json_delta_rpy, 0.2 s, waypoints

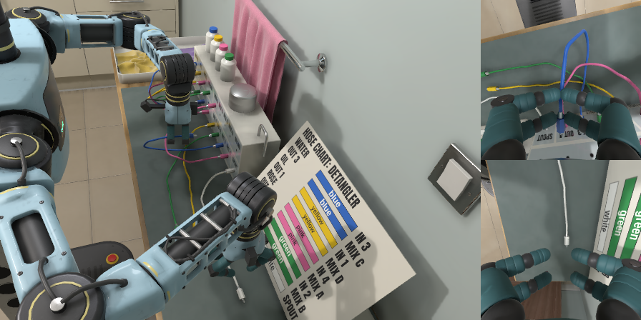R 417 -384 910, 0 0 -100, 100 0 0, 24, tips 19 -20 109, 19 20 109, -19 20 109, -19 -20 109. L 389 22 914, 0 0 -100, 23 97 0, 0, tips 19 6 110, 19 -7 110, -19 -13 108, -19 12 108. Base. Camera 224 -723 1590, 31 65 -69, 93 -34 10

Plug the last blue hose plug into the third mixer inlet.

{"right": {"position": {"x": 0.0, "y": 0.2, "z": 0.1}, "rotation": {"roll": 0.1, "pitch": 0.3, "yaw": -0.6}, "thumb": {"thumb_x": 0.0, "thumb_y": -0.4, "thumb_z": 0.0}, "index": {"index_x": 0.0, "index_y": 0.6, "index_z": -0.5}, "middle": {"middle_x": 0.0, "middle_y": 0.4, "middle_z": -0.1}, "ring": {"ring_x": 0.0, "ring_y": -0.6, "ring_z": -0.8}}, "left": {"position": {"x": 21.7, "y": 19.5, "z": -5.6}, "rotation": {"roll": 0.0, "pitch": 0.1, "yaw": 5.5}, "thumb": {"thumb_x": 0.0, "thumb_y": -5.6, "thumb_z": -3.9}, "index": {"index_x": 0.0, "index_y": 8.1, "index_z": -6.0}, "middle": {"middle_x": 0.0, "middle_y": 6.1, "middle_z": -4.1}, "ring": {"ring_x": 0.0, "ring_y": -6.4, "ring_z": -4.2}}, "base": {"forward": 0.1, "left": 0.0, "turn_left": 0.0}}
